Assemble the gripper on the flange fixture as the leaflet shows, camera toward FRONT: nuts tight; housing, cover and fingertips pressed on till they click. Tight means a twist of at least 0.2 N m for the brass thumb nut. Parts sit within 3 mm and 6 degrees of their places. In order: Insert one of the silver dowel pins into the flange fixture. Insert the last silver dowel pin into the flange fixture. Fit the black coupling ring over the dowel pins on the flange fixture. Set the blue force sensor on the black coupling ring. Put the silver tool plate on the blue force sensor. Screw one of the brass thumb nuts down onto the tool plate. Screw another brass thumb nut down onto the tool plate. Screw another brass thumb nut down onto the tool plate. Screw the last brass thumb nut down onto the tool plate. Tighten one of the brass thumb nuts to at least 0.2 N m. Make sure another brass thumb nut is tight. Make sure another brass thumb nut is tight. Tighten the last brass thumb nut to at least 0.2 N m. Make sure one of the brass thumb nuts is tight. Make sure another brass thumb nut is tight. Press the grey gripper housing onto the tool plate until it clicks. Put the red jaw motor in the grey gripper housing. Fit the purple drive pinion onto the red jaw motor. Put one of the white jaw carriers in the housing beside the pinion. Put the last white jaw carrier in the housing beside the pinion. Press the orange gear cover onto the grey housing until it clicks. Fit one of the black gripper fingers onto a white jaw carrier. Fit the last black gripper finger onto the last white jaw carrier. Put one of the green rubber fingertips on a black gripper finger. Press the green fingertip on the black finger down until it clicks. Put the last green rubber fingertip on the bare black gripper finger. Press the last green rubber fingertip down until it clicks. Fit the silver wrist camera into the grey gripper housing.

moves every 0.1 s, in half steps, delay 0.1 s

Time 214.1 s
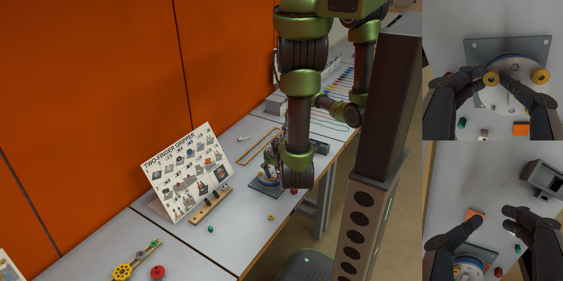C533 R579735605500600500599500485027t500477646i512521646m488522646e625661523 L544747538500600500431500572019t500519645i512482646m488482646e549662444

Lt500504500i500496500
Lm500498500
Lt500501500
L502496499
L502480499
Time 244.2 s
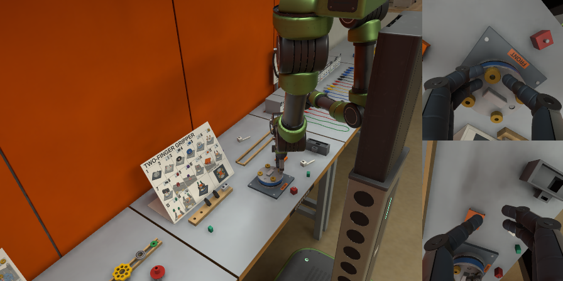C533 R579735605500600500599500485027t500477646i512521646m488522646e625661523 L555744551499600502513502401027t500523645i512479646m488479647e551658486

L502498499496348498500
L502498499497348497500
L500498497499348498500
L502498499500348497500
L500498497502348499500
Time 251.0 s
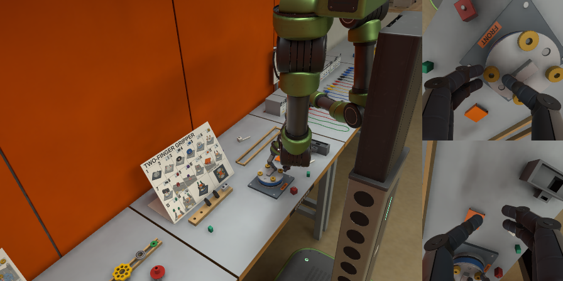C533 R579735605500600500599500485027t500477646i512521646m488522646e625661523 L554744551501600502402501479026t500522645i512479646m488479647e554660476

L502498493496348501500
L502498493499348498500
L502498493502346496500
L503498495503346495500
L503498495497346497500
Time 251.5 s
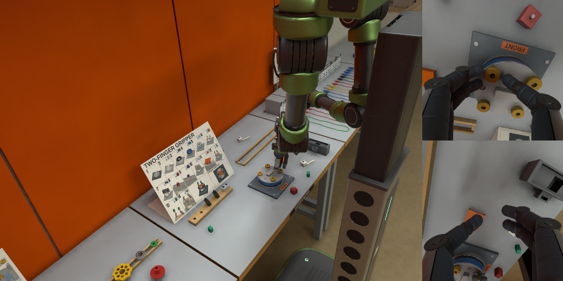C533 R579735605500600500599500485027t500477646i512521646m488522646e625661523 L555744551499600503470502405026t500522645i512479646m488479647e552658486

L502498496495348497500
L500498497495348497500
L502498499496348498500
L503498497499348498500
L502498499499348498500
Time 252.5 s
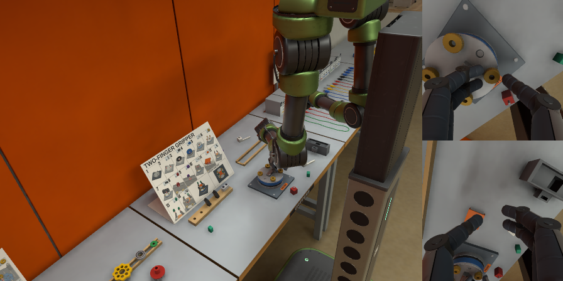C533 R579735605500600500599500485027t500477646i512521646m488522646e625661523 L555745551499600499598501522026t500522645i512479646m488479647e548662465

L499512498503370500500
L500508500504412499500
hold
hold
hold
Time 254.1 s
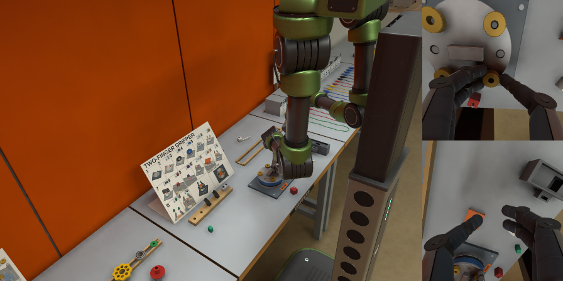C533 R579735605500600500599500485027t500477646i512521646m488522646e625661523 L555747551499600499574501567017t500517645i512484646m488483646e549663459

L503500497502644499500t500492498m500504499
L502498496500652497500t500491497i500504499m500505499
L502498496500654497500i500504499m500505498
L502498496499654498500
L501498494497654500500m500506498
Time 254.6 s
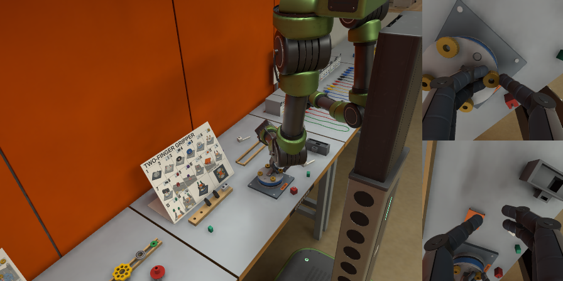C533 R579735605500600500599500485027t500477646i512521646m488522646e625661523 L555747551499600501596501473015t500517645i512486646m488484646e547661475

L499498496497654500500
L499498496497654500500
L499496496497654500500m500504499
L498498494496654501500t500492497i500503499m500504499
L496496495497654503500
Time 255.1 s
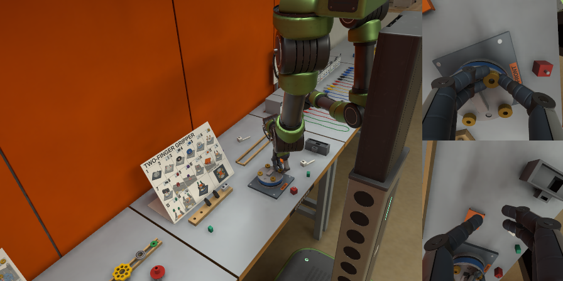C533 R579735605500600500599500485027t500477646i512521646m488522646e625661523 L555747551501600501524501403012t500515645i512487645m488485646e550657487

L496496498497654503500m500505498
L496498498498654501500
L494498499498654501500
L496498501501654502500
L496498501501656502500
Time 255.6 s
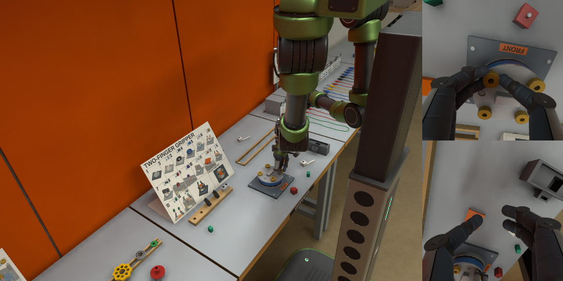C533 R579735605500600500599500485027t500477646i512521646m488522646e625661523 L555747550501600500428501431014t500516645i512486646m488483646e554658484

L497498503501656502500
L497498503501654502500
L500498503501654502500
L500498503503654500500
L501498502503654500500
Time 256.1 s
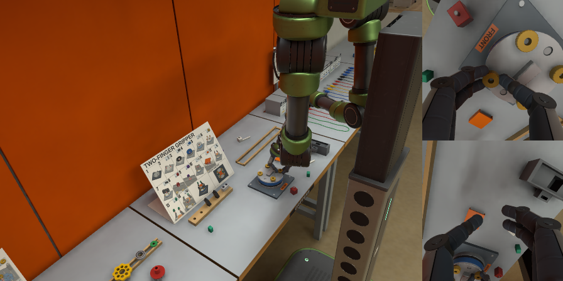C533 R579735605500600500599500485027t500477646i512521646m488522646e625661523 L554747551501600499404502529013t500515645i512487645m488484646e552662467

L501498502503652500500
L503498500504640502500
L502498499504628499500
L502498499504610499500i500506498
L500498497504576499500
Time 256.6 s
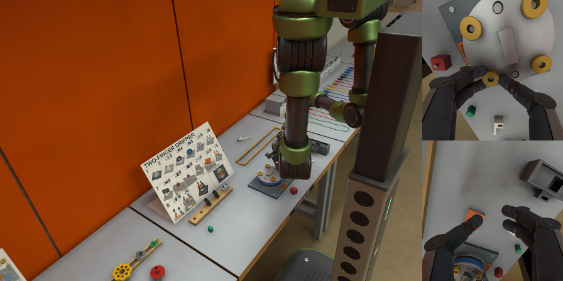C533 R579735605500600500599500485027t500477646i512521646m488522646e625661523 L554747551500600498468502595015t500516645i512484646m488484646e549663455

hold
Lt500492497i500509497
L497500497
hold
hold
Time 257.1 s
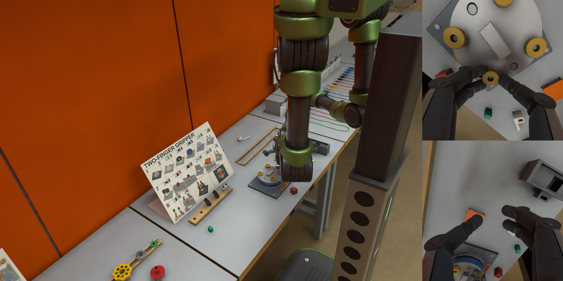C533 R580735605500600500599500485027t500477646i512521646m488522646e625661523 L555747552500600500485500599015t500516645i512483647m488484646e549663453

L499500498500500500500
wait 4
Lt500496499i500506498m500503499
Lt500499500i500501500m500501500
Lt500501500i500499500m500499500
Lt500503500i500498500m500497500
Lt500504500i500497500m500496500
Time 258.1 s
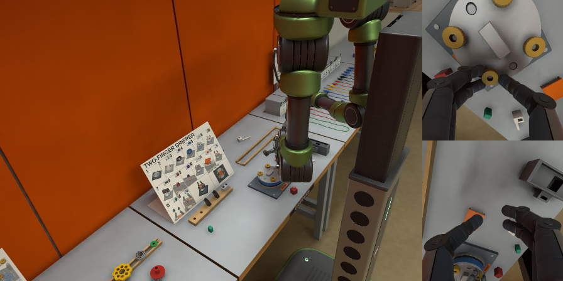C533 R579735605500600500599500485027t500477646i512521646m488522646e625661523 L555746552500600501486499599019t500517645i512480647m488482646e549663453

hold
hold
hold
L502492496m500500499
L500476497
L498466494497494500500
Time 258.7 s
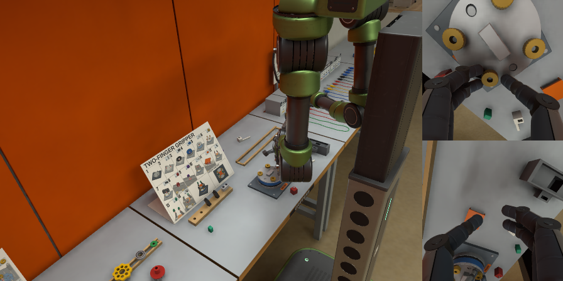C533 R579735605500600500599500485027t500477646i512521646m488522646e625661523 L554746552500600500485499599024t500520645i512478647m488479646e549663452

L497464493500484500500t500501500
L493472488500464500500t500502500m500499501
L488484479500438500500
L483492473500412500500
L478498466498392501500t500501500
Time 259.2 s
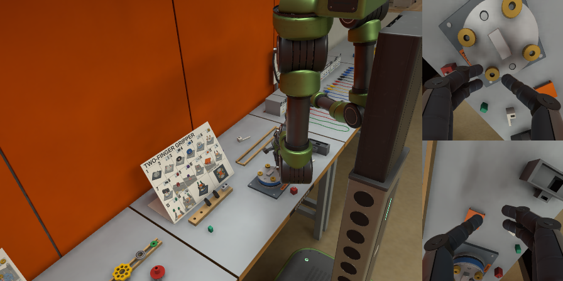C533 R579735605500600500599500485027t500477646i512521646m488522646e625661523 L553741550500600500465500593027t500522645i512478647m488478646e549663450

L475498466500380503500
L474498467500376503500
L472498466501374502500
L472498466501374502500
L475498466498380501500
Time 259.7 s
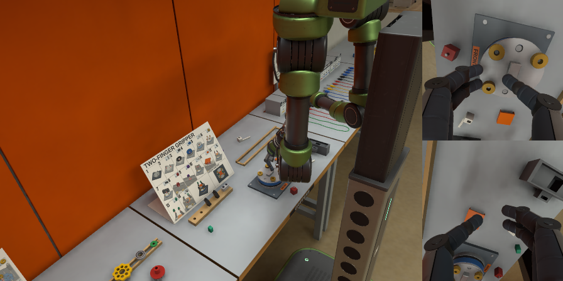C533 R579735605500600500599500485027t500477646i512521646m488522646e625661523 L548741543501600500408501538027t500523645i512478647m488478647e549663454

L478498469498392501500
L483504473498410501500
L488512479498434501500
L492522486498458501500
L497532493
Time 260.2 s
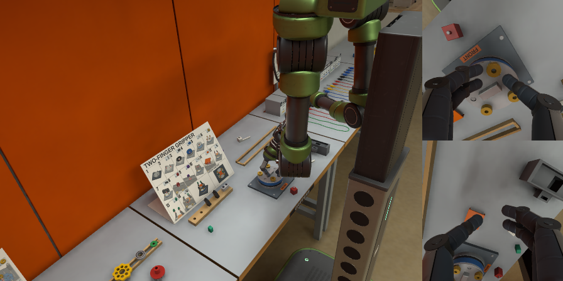C533 R579735605500600500599500485027t500477646i512521646m488522646e625661523 L544742538500600501403500474027t500523645i512478647m488478647e550663460

L499534496
hold
L502512499
hold
hold
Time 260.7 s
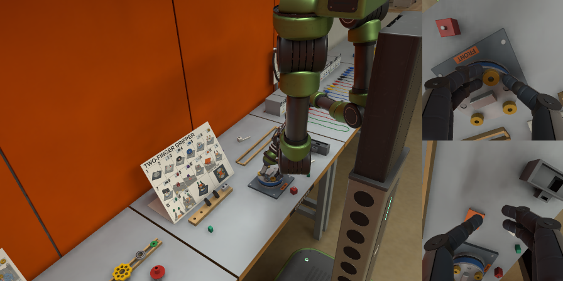C533 R579735605500600500599500485027t500477646i512521646m488522646e625661523 L544747537500600500405500468027t500523645i512478647m488478647e550663462

hold
Lt500497500i500505499m500503500
Lt500495500i500506499m500505500
Lm500505500
Lt500496500i500505500m500505500
Lt500495500i500505500m500502500
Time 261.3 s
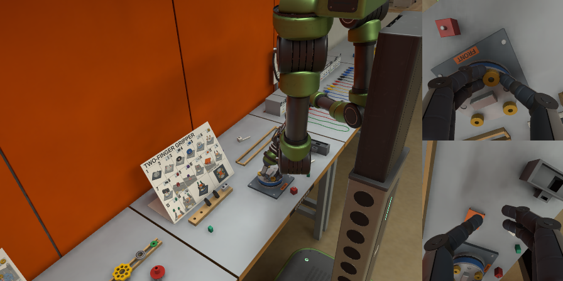C533 R579735605500600500599500485027t500477646i512521646m488522646e625661523 L544747537500600500405500469017t500518646i512484647m488483647e550663462

Lt500496499i500503499m500504499
Lt500484493i500511495m500513495
Lt500474486i500520491m500522490
Lt500479489i500516493m500518492
L500498497500516500500t500479490i500517493m500519492
L502498499500536500500
L500498497500550500500t500478490i500518493m500520492
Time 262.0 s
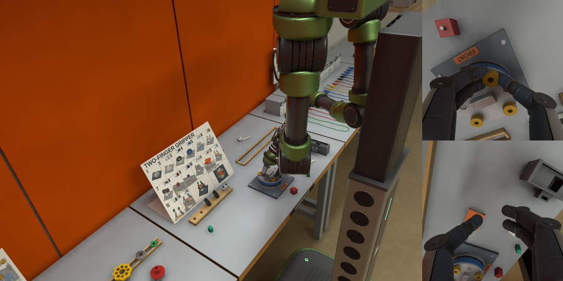C533 R579735605500600500599500485027t500477646i512521646m488522646e625661523 L544747537500600500404500472014t500515644i512485646m488484646e550663461

L500498497500552500500t500477488i500519492m500521491
L500498497500548500500t500474486i500522490m500524489
L500498497500544500500t500472485i500523490m500525489
L500498497500538500500t500472484i500523489m500526488
L500498497501532502500
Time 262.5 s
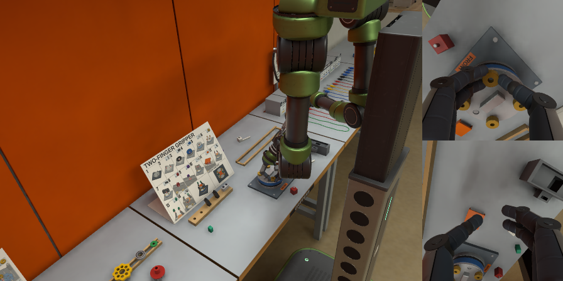C533 R579735605500600500599500485027t500477646i512521646m488522646e625661523 L543747537501600500400501505013t500515644i512485646m488484646e550663455

L500498497501528502500
L500496497501526502500
L500496497500526500500
L500498497500526500500
L500498497500526500500
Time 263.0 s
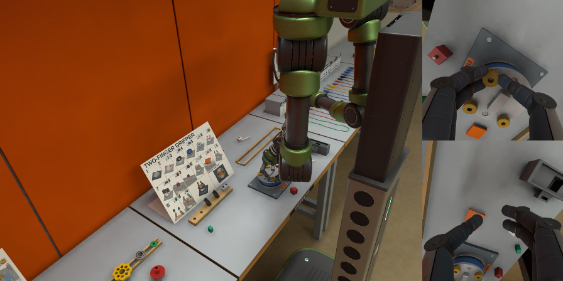C533 R579735605500600500599500485027t500477646i512521646m488522646e625661523 L543747537500600500403500524013t500515644i512486646m488484646e549663452

L500498497501526502500
L500496497501526502500
L500496497501526502500
hold
L500498497500512500500
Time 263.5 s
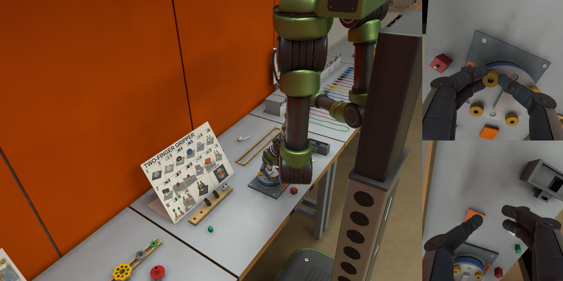C533 R579735605500600500599500485027t500477646i512521646m488522646e625661523 L543747538500600500408500540013t500515644i512486646m488484646e549663449

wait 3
Lt500477489i500518492m500521491
Lt500491496i500507497m500508497
Lt500501500i500499500m500499500
Lt500502500i500498500m500498500
L500498497t500503500i500497500m500497500
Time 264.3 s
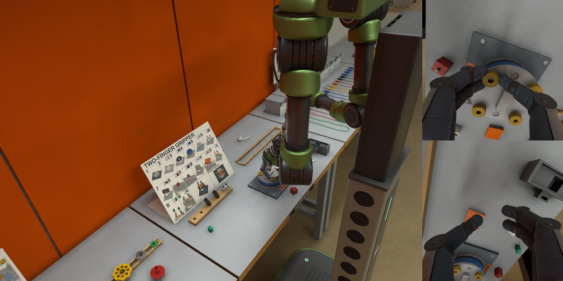C533 R579735605500600500599500485027t500477646i512521646m488522646e625661523 L543747537500600500410500543016t500517644i512484646m488482647e549663449

Lm500497500
Lt500502500i500498500
Lt500501500
L502496499i500498500
L502484499t500502501i500498501
L500468500500498500500i500497501
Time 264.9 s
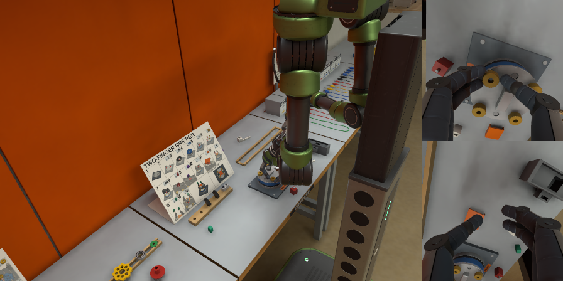C533 R579735605500600500599500485027t500477646i512521646m488522646e625661523 L543746537500600500410500543023t500520645i512481646m488479647e549663449

L501464507500488500500t500502501
L498468517500474500500t500502500
L497480538500448500500i500499500
L494488559500422500500t500501500
L492496579498398501500
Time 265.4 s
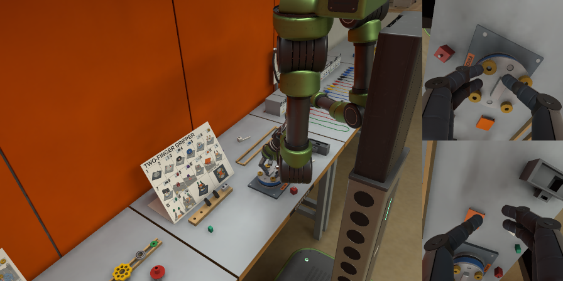C533 R579735605500600500599500485027t500477646i512521646m488522646e625661523 L543741542501600500402500522027t500523645i512478647m488479647e550663456

L489498588498386501500
L489498586498388501500
L491496574498400501500
L494502556498422501500
L495512538498446501500
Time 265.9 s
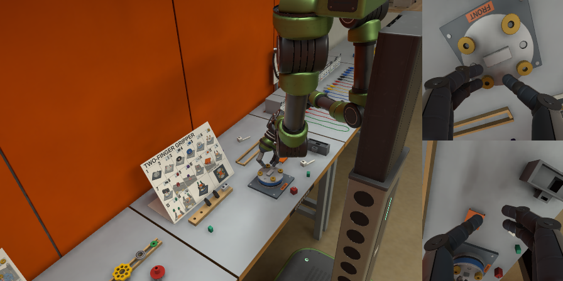C533 R579735605500600500599500485027t500477646i512521646m488522646e625661523 L541741558500600500412500452027t500523645i512478647m488479647e551658485

L498526520500468500500
L499534508
L501528502
L502518499
hold
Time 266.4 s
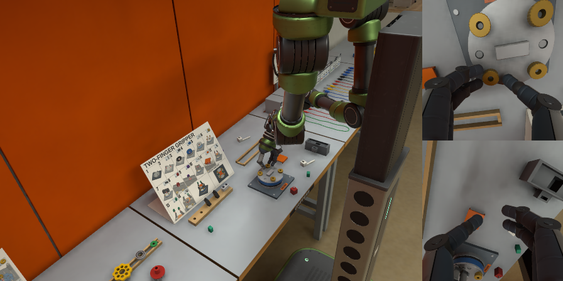C533 R579735605500600500599500485027t500477646i512521646m488522646e625661523 L541746561500600500420500440027t500523645i512478647m488479647e551655493

L500502497
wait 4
L499498496
hold
hold
hold
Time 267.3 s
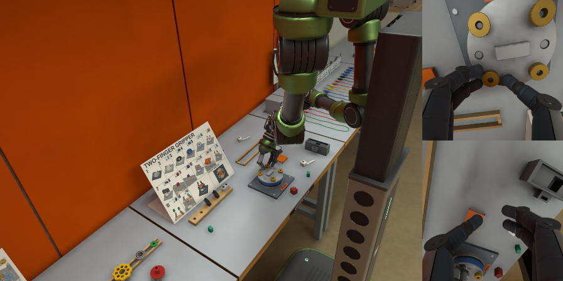C533 R579735605500600500599500485027t500477646i512521646m488522646e625661523 L541747561500600500420500440027t500523645i512478647m488479647e551655493

Lt500497500i500504500m500504500
Lt500495500i500506500m500505500
Lm500505500
Lt500495500i500506500m500500499
Lt500495500i500501499m500499499
Lt500499500i500502499m500502499
Lt500490496i500510496m500511497
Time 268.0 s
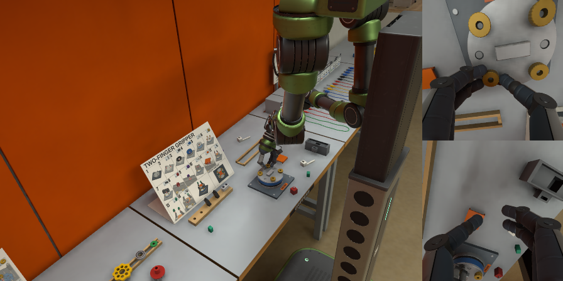C533 R579735605500600500599500485027t500477646i512521646m488522646e625661523 L541747561500600500420500440018t500517646i512483647m488480646e551655493

Lt500480489i500520492m500521493
L500498497500502500500t500471482i500527487m500527488
L500498497500518500500t500476487i500522490m500522491
L500498497500536500500t500481491i500517493m500518493
L500496497501548502500
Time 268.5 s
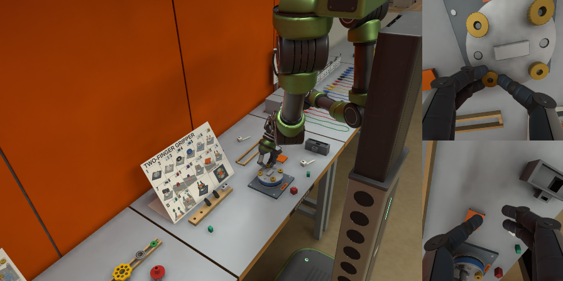C533 R579735605500600500599500485027t500477646i512521646m488522646e625661523 L540747561501600500416500446013t500515644i512485646m488483646e551655492

L500496497501552502500t500478490i500520492m500520492
L500498497501550502500t500475487i500522490m500523490
L500498497500544500500t500473485i500524489m500525489
L500498497500534500500
L500498497500522500500
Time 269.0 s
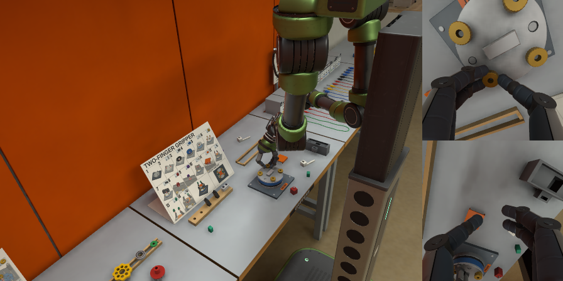C533 R579735605500600500599500485027t500477646i512521646m488522646e625661523 L540747561500600500403500475013t500515644i512486646m488483646e552658486

L500498497500514500500
L500498497500512500500
L500496497501510502500
L500496497501510502500
L499496498501510502500
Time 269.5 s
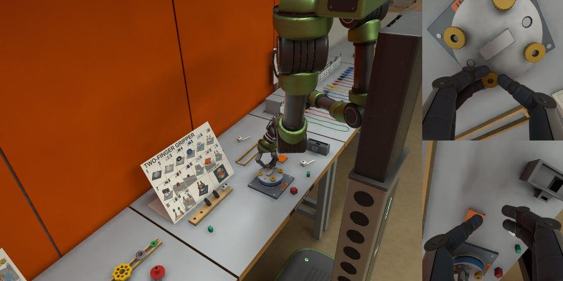C533 R579735605500600500599500485027t500477646i512521646m488522646e625661523 L540747561500600500401500483012t500515644i512487646m488483646e552658484

L499498498500510500500
L499498498500510500500
L499496498500510500500
L500496497500510500500
L500496497498510501500
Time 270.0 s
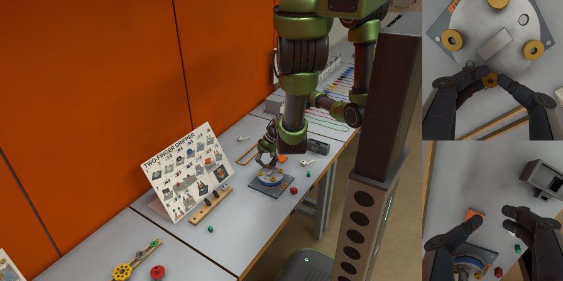C533 R579735605500600500599500485027t500477646i512521646m488522646e625661523 L540747561500600500401500489012t500515644i512487646m488483646e552659483

L500498497500510500500
L500498497501510502500
L500496497501510502500
L500496497501510502500
L500498497500510500500
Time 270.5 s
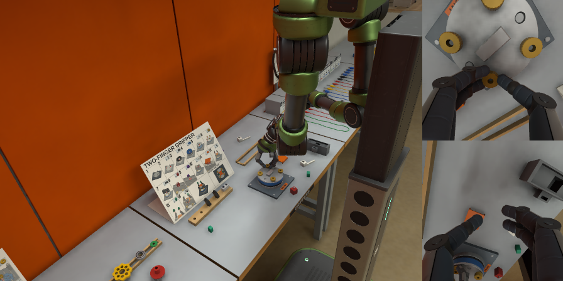C533 R579735605500600500599500485027t500477646i512521646m488522646e625661523 L540747561500600500400500494012t500515644i512488646m488483646e552659482

L499498498500510500500
L499498498500510500500
L500496497500510500500
L502496499500510500500
L502498499500510500500
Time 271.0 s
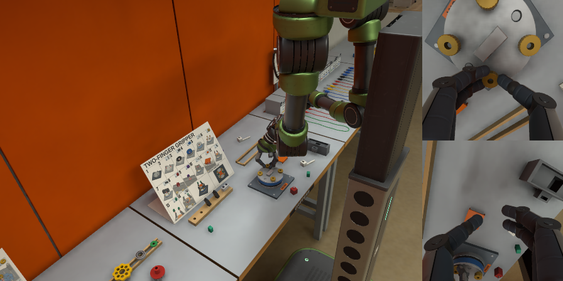C533 R579735605500600500599500485027t500477646i512521646m488522646e625661523 L540747561501600500400501500012t500515644i512488646m488483646e552659481

L502498499500510500500
L500496497501510502500
L500496497501510502500
L500496497500510503500
L502498499498512501500
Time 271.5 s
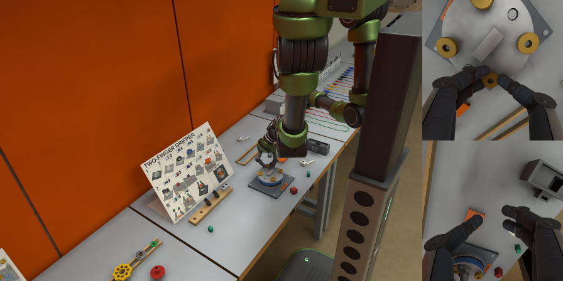C533 R579735605500600500599500485027t500477646i512521646m488522646e625661523 L540747561500600500400500506012t500515644i512488646m488483646e552660480

L502498499500512500500
L500498497500498500500i500520490m500526488
hold
hold
hold
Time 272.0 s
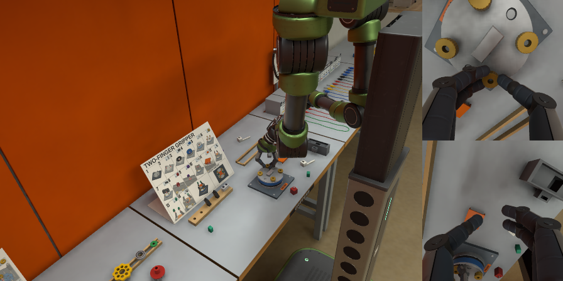C533 R579735605500600500599500485027t500477646i512521646m488522646e625661523 L540747561500600500400500506012t500515644i512488646m488483646e552659480

hold
Lt500482491i500513494m500518493
Lt500496498i500503499m500504499
Lt500501500i500499500m500499500
Lt500502500i500498500m500498500
Lt500503500i500497500m500497500
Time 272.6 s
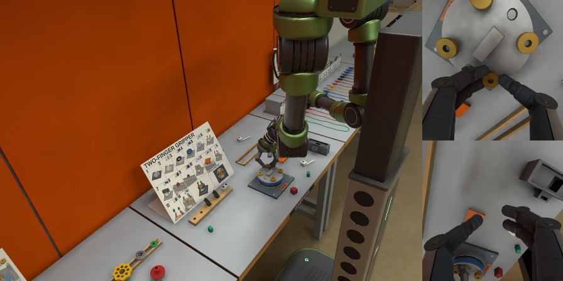C533 R579735605500600500599500485027t500477646i512521646m488522646e625661523 L540747561500600500400500506017t500518644i512485646m488480647e552659480

Lm500497500
Lt500502500i500498500
Lt500501500i500498500
L500494497m500501500
L500480497t500499500
L502466496503498500500t500501500i500497500m500501500
L507464492503488500500t500502501i500497500
